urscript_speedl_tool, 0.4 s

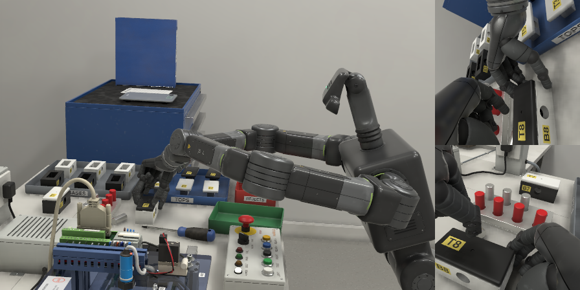R -175 590 1517, -4 85 -53, -100 -7 -3, 44, tips 15 19 124, 21 78 126, 4 77 125, -12 70 122, -28 85 110. L -164 532 1437, -36 93 -8, 42 8 -90, 36, tips 15 -13 125, 15 -83 126, 6 -44 75, -10 -40 66, -21 -39 60. Camera 614, 1 25 97, 100 -4 0

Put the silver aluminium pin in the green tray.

speedl(in_tool([0.000, 0.000, 0.000, 0.00, 0.00, 0.00]), a=5) # right
rq_move(177) # right
set_thumb([0.000, 0.000, 0.000]) # right
set_index([0.000, 0.000, 0.000]) # right
set_middle([0.000, 0.000, 0.000]) # right
set_ring([0.000, 0.000, 0.000]) # right
set_little([0.000, 0.000, 0.000]) # right
speedl(in_tool([-0.136, -0.058, 0.084, -0.15, -0.11, -0.44]), a=5) # left
rq_move(183) # left
set_thumb([0.000, -0.001, 0.000]) # left
set_index([0.000, 0.011, 0.000]) # left
set_middle([0.000, 0.000, -0.003]) # left
set_ring([0.000, 0.000, 0.000]) # left
set_little([0.000, 0.000, 0.000]) # left
